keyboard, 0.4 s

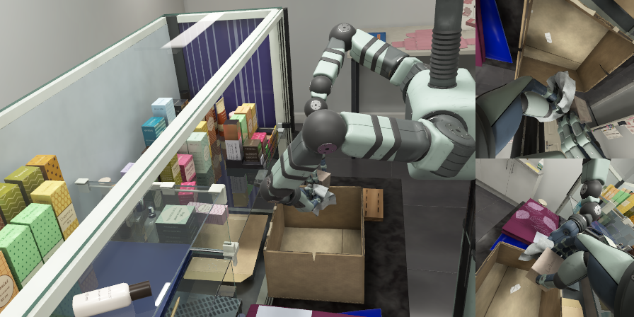R 159 724 1220, 17 97 -20, -54 -8 -83, 49, tips 13 7 104, 18 69 106, 4 68 105, -10 69 102. L 129 752 1186, 55 3 84, -26 -95 20, 0, tips 7 -40 102, 18 -38 104, 3 -47 109, -10 -38 103. Base. Camera 1093, -5 46 88, 99 11 0

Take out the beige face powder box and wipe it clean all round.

R> x15
